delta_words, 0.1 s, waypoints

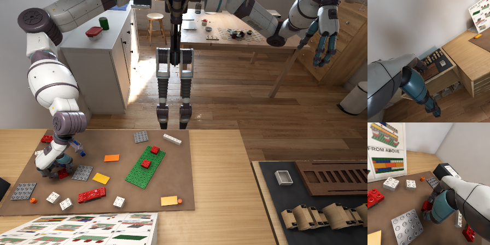R -461 716 341, 0 100 0, -85 0 -52, 13, tips 21 35 153, 23 83 154, 9 55 86. L 552 336 721, 0 100 0, -6 0 100, 119, tips 21 13 152, 30 -130 154, 6 -130 154. Base. Camera 748, 4 74 67, 100 -6 0

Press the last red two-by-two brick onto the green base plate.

R right 4 up 17 ccw 1 close 13t501505499i501495499m500500497 L near 1 tipaway 0 B500499500
